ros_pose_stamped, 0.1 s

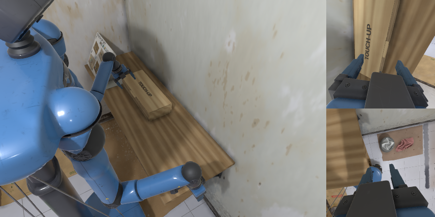R 413 -351 935, 20 0 -98, 1 -100 0, 50. L 443 463 997, 39 0 -92, -92 0 -39, 94. Base. Camera 78 -659 1900, 35 62 -71, 87 -50 -1
right_pose: {position: {x: 0.4131, y: -0.3507, z: 0.9349}, orientation: {x: 0.995, y: 0.003, z: 0.099, w: 0.002}}
right_gripper: {position: 0.0501}
left_pose: {position: {x: 0.4429, y: 0.4627, z: 0.9970}, orientation: {x: -0.692, y: 0.694, z: -0.141, w: 0.140}}
left_gripper: {position: 0.0940}
base: {forward: 0.0000, left: 0.0000, turn_left: 0.000}

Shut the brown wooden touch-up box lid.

finished: true
